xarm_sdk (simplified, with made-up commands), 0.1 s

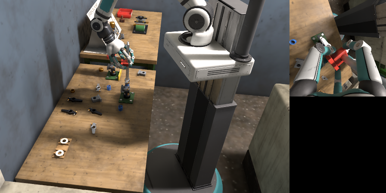R 325 -199 222, -49 23 -84, 14 97 18, 34, tips 0 -22 145, 33 -10 146, 18 26 146, -12 18 146, -27 -9 144. Base. Camera 618 1004 937, -26 -76 -60, -96 28 6
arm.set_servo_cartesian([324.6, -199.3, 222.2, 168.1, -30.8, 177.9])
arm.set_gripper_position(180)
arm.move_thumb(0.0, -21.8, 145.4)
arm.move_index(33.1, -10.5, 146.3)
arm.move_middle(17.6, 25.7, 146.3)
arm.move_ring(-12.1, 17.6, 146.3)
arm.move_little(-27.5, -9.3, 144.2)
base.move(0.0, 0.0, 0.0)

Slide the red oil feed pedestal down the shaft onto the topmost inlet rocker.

arm.set_servo_cartesian([326.5, -201.2, 186.5, 168.3, -30.4, 177.8])
arm.set_gripper_position(101)
arm.move_thumb(0.0, -18.3, 143.4)
arm.move_index(24.7, -9.6, 143.6)
arm.move_middle(18.7, 21.7, 145.3)
arm.move_ring(-12.1, 12.6, 144.3)
arm.move_little(-27.8, -9.3, 144.4)
base.move(0.1, -0.1, 0.0)
